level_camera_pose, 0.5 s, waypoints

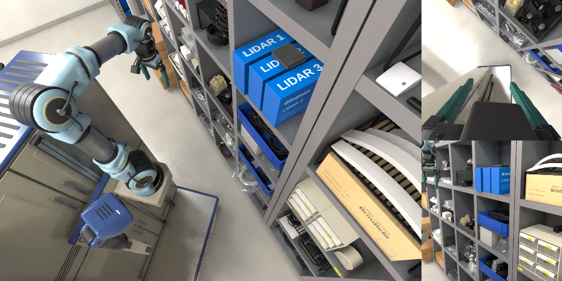R -294 673 670, -8 99 10, 89 11 -44, 80. Camera 1927, -10 87 49, 99 12 0
R426668418492599510589511456080

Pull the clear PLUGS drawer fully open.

R467680392488590541561539432080
